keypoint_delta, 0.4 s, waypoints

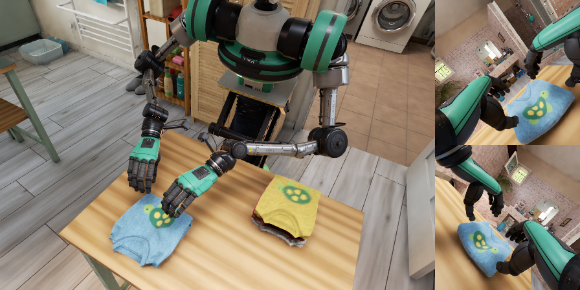R -160 650 486, -3 86 -51, -5 -51 -86, 60, tips 15 9 125, 21 84 125, 4 84 125, -13 85 121, -28 86 109. L -73 639 410, -39 85 -34, 64 52 56, 58, tips 15 -11 124, 21 -83 126, 4 -83 125, -12 -84 122, -28 -86 109. Base. Camera 745, 4 70 71, 100 -6 0

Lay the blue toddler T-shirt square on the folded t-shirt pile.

R521516519500503505499498497t500500500i500500500m500500500r500500500l500499500 L522526542501501501493495500t500501500i500500500m500499500r500500500l500499500 B500500500
